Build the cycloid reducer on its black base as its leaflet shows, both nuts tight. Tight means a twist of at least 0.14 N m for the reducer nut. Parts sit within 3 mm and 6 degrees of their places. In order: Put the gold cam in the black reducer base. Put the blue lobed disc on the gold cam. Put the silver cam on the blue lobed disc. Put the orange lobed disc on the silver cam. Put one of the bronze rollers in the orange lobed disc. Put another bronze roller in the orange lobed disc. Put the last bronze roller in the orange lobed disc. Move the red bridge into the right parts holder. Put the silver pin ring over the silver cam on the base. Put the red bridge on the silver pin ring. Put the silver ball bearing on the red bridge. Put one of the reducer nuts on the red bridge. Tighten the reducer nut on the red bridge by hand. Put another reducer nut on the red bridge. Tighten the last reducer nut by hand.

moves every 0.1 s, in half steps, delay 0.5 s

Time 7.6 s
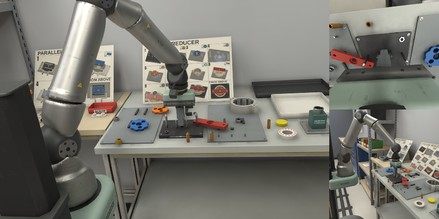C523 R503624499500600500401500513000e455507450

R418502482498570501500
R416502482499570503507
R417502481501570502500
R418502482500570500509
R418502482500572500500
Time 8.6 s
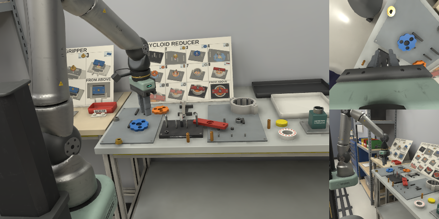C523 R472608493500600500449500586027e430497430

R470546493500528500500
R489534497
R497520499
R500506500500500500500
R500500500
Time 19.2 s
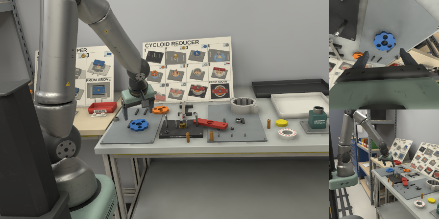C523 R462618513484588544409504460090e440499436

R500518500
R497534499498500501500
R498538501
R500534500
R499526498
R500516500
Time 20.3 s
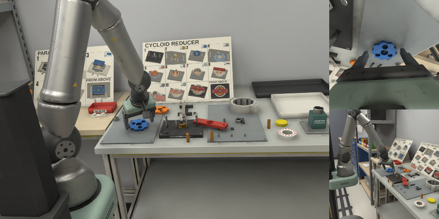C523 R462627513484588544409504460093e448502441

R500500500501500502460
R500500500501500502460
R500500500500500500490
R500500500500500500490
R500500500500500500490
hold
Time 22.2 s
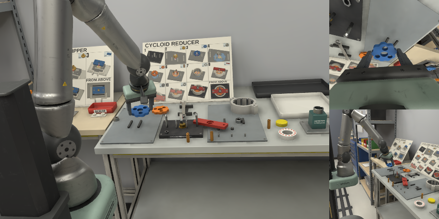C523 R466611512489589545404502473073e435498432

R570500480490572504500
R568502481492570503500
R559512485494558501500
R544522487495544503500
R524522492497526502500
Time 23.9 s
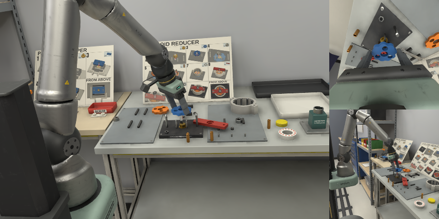C523 R503613503527595516447501584073e440500441

R497532499
R498522501
R501514502
hold
hold
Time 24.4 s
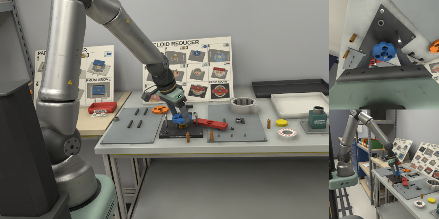C523 R504621503527595517447500585073e442502446

hold
hold
R500504500
R500508500
R500510500
R499508498
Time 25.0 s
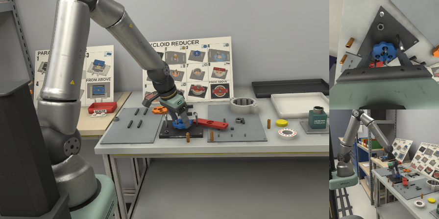C523 R503626503527595517447500584073e444504449

hold
R500502500
hold
hold
R500502500500500500512
hold
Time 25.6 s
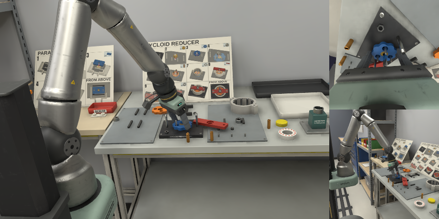C523 R503628503527595517446500584073e445504450

R500500500
hold
hold
hold
R500482500
R500460500
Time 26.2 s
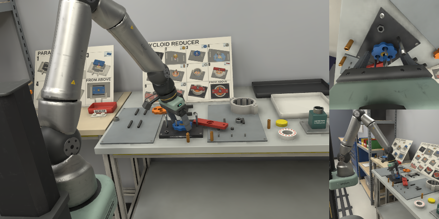C523 R503628503527595517446500584085e445504450

R500436500
R495422503498500501495
R472426515498494504500
R444442530494488506493
R421472540491484508500
R407494548491480508493
R404504550489478509500
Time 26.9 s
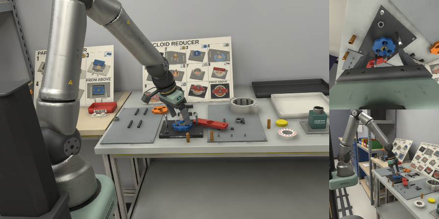C523 R503620503527595517447500584085e442502445

R401504549490478511493
R402504551490478511500
R401504549490478511493
R401506549490480511500
R403504548491480508495
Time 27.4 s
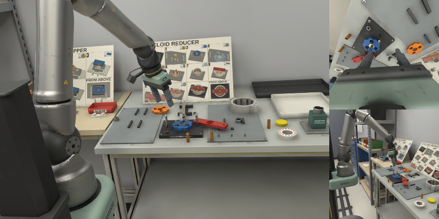C523 R487607512520597514437502577066e435499440

R404508550491478508500e500516542
R407516548490478511495
R425532539492484510500
R444548528494488506500
R469548515
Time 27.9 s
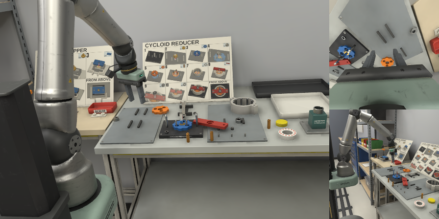C523 R459608526508599508422502562052e432501448

R490536506501498502500
R498518501
R500506500
hold
hold
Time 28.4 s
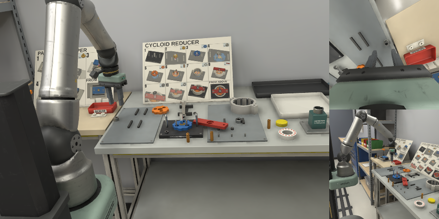C523 R437615537500600500412500548042e432507461

R500518500
R500536500500502500500
R500542500
R501536497
R502526499
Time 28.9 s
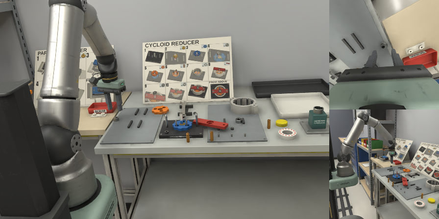C523 R436620538500600500412500547042e433508464

R500516500
hold
hold
hold
R500500500500500500460
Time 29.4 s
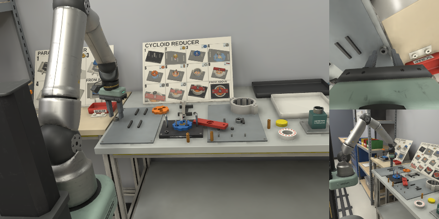C523 R436629537500600500412500548042e433511469

R500500500500500500460
R500500500500500500467
hold
hold
hold
R500486500
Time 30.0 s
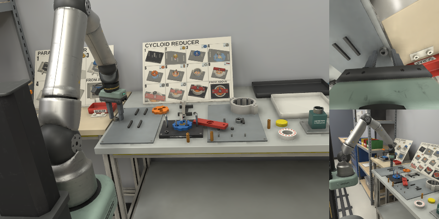C523 R436631537500600500412500548042e433512470

R500470500
R500452500
R503436501
R516422492500498500500
R534420483500496500500
R559444470498490501500
R582474461497486499500
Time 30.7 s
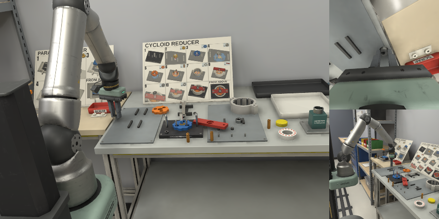C523 R436627537500600500412500548021e433511468

R591492457500486500500
R592498455500486500500
R594500454500486500500
R593502456500486500500
R592500455499486498500
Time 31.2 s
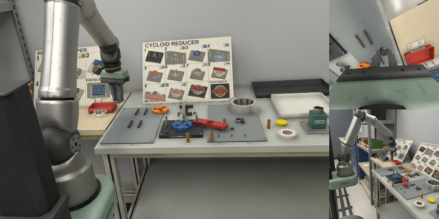C523 R441610535500600501411499545021e433504456

R592500455499486498500
R592500455500486500500
R593500456500486500500
R587502458500486500500
R580504462500488500500
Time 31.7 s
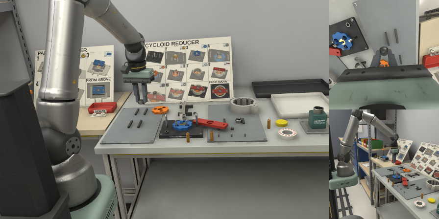C523 R469608521499600500405499531021e440503449

R558514471499490498500
R534524483499494498500
R515522493
R504514500
R500508500
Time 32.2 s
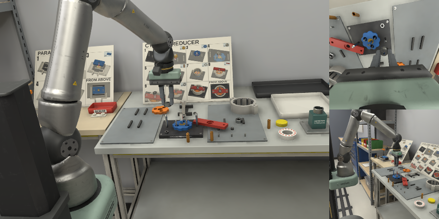C523 R494608509499600500402499518021e447504446

hold
hold
hold
R498504501
R498510501500502500500
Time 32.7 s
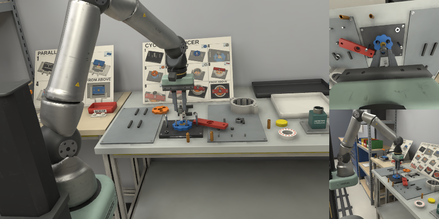C523 R503613504500600500401500513021e452506448

R500512500
R500510500
hold
hold
hold
hold
